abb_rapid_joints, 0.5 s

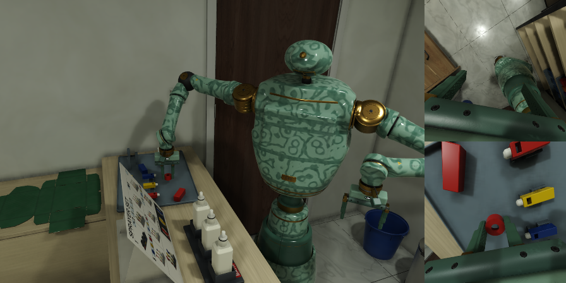R joints 61 105 -101 111 96 -55 -10, 204 -550 905, 0 0 -100, 54 -84 0, 33. L joints 46 74 -61 143 103 -108 101, 269 282 991, 0 0 -100, 0 -100 0, 110. Torso joints 409. Base. Camera 1287 182 1694, -82 -38 -42, -43 90 1
T_ROB_R: MoveAbsJ [60.9,105.2,-101.2,111.0,95.6,-54.6,-10.1], vmax, fine, tool0;
T_ROB_R: g_MoveTo 33.2;
T_ROB_L: MoveAbsJ [45.6,74.1,-61.2,143.5,102.7,-107.9,100.8], vmax, fine, tool0;
T_ROB_L: g_MoveTo 110.0;
Set_torso [409.0];
Set_base [0.0,0.0,0.0];

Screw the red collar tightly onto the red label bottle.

T_ROB_R: MoveAbsJ [61.6,103.3,-93.7,117.8,96.4,-65.2,-19.7], vmax, fine, tool0;
T_ROB_R: g_MoveTo 1.0;
